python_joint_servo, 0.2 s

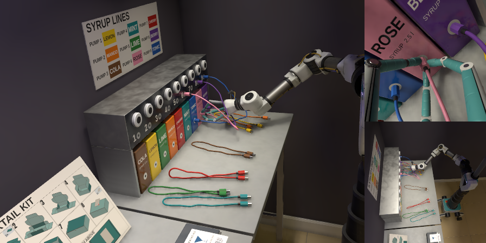R joints 84 59 -118 91 -19 -37 -74, 798 -367 938, 94 -6 -34, -35 -23 -91, 9, tips 0 -14 195, 6 6 198, -8 8 197. Torso joints 349. Base. Camera 143 1255 1681, 40 -82 -41, -91 -39 -10
arm.servo_j([1.468, 1.037, -2.056, 1.597, -0.330, -0.648, -1.287])
arm.gripper.move(0.009)
arm.move_thumb(0.000, -0.014, 0.195)
arm.move_index(0.006, 0.006, 0.198)
arm.move_middle(-0.008, 0.008, 0.197)
torso.move(0.349)
base.move(0.000, 0.000, 0.000)

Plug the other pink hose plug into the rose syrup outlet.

arm.servo_j([1.465, 1.025, -2.054, 1.577, -0.326, -0.641, -1.286])
arm.gripper.move(0.050)
arm.move_thumb(0.000, 0.016, 0.183)
arm.move_index(-0.035, -0.021, 0.171)
arm.move_middle(0.032, -0.019, 0.172)
